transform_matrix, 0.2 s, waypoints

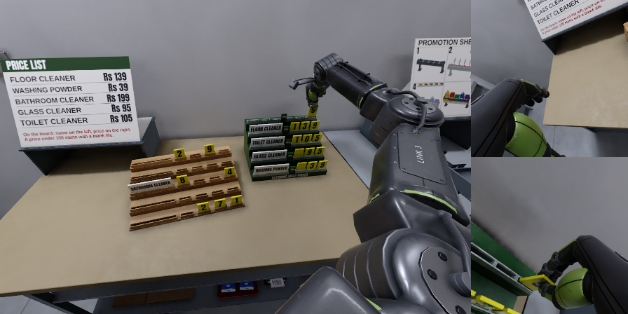R 500 -745 220, -12 -31 -94, 83 -55 7, 1, tips 15 39 124, 24 54 126, 6 55 125, -10 43 56, -22 42 51. L 450 275 335, 0 0 -100, -100 0 0, 96, tips 15 12 123, 21 -106 124, 4 -106 125, -13 -107 122, -28 -104 102. Base. Head -36 40. Camera 91 -51 569, 62 -45 -64, -59 -81 0
right matrix: 0.538 0.834 -0.123 0.500 0.778 -0.548 -0.307 -0.745 -0.323 0.070 -0.944 0.220; gripper: 0.001; thumb: 0.015 0.039 0.124; index: 0.024 0.054 0.126; middle: 0.006 0.055 0.125; ring: -0.010 0.043 0.056; little: -0.022 0.042 0.051
left matrix: 0.000 -1.000 -0.002 0.450 -1.000 0.000 0.000 0.275 0.000 0.002 -1.000 0.335; gripper: 0.096; thumb: 0.015 0.012 0.123; index: 0.021 -0.106 0.124; middle: 0.004 -0.106 0.125; ring: -0.013 -0.107 0.122; little: -0.028 -0.104 0.102
base: 0.000 0.000 0.000
head: -0.625 0.698

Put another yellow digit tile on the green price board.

right matrix: 0.538 0.834 -0.122 0.499 0.779 -0.547 -0.307 -0.745 -0.323 0.070 -0.944 0.214; gripper: 0.000; thumb: 0.016 0.048 0.121; index: 0.023 0.048 0.123; middle: 0.006 0.052 0.123; ring: -0.010 0.044 0.055; little: -0.021 0.042 0.052
left matrix: 0.000 -1.000 -0.002 0.450 -1.000 0.000 -0.001 0.274 0.001 0.002 -1.000 0.335
